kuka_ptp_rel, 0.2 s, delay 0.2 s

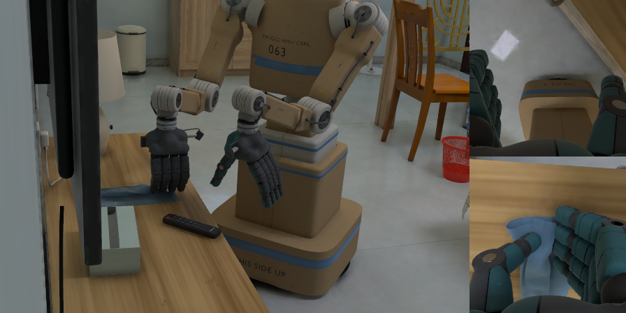R joints 44 6 77 7 -108 -36, 613 -181 500, -1 0 -100, 67 74 -1, 19, tips 0 -24 180, 43 21 184, 14 21 184, -14 21 184, -43 21 184. L joints 45 -8 81 -4 -116 106, 576 69 535, -5 0 -100, 0 -100 0, 156, tips 0 97 180, 43 -93 183, 14 -93 183, -14 -93 183, -43 -93 183. Torso joints 239. Camera 2082 771 1268, -84 -41 -36, -46 89 6

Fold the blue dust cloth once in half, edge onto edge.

R: PTP_REL {A1 1.99, A2 -0.38, A3 -1.02, A4 -0.05, A5 -0.85, A6 0.66}
R: GRIP(20.0)
